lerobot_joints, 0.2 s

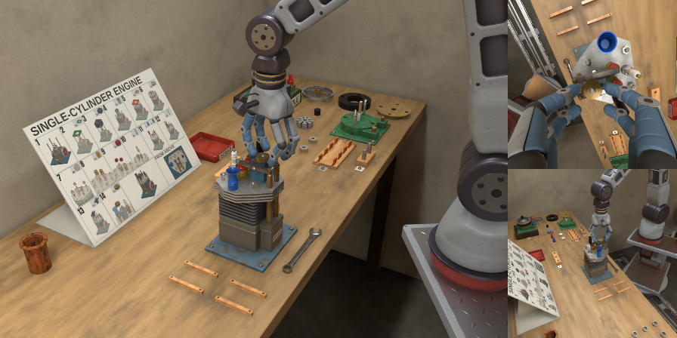R joints 25 9 120 0 51 23, 671 -183 234, 0 0 -100, 66 -75 0, 36, tips 18 -26 146, 18 26 146, -18 25 147, -18 -26 146. Torso joints 399. Base. Camera 755 753 761, -5 -85 -52, -100 6 0
{"j1.pos": 25.5, "j2.pos": 9.4, "j3.pos": 119.6, "j4.pos": 0.1, "j5.pos": 51.1, "j6.pos": 23.4, "grip.pos": 28, "thumb_x.pos": 18.3, "thumb_y.pos": -25.6, "thumb_z.pos": 146.1, "index_x.pos": 18.4, "index_y.pos": 26.2, "index_z.pos": 146.2, "middle_x.pos": -18.4, "middle_y.pos": 25.3, "middle_z.pos": 146.5, "ring_x.pos": -18.4, "ring_y.pos": -25.8, "ring_z.pos": 146.5, "t1.pos": 398.9, "forward.pos": 0.0, "left.pos": 0.0, "turn_left.pos": 0.0}

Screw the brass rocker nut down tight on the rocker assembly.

{"j1.pos": 25.6, "j2.pos": 10.5, "j3.pos": 118.1, "j4.pos": 0.0, "j5.pos": 51.4, "j6.pos": -6.1, "grip.pos": 28, "thumb_x.pos": 18.3, "thumb_y.pos": -26.5, "thumb_z.pos": 146.1, "index_x.pos": 18.4, "index_y.pos": 26.1, "index_z.pos": 146.2, "middle_x.pos": -18.4, "middle_y.pos": 25.1, "middle_z.pos": 146.2, "ring_x.pos": -18.4, "ring_y.pos": -25.9, "ring_z.pos": 146.4, "t1.pos": 398.8, "forward.pos": 0.0, "left.pos": 0.0, "turn_left.pos": 0.0}
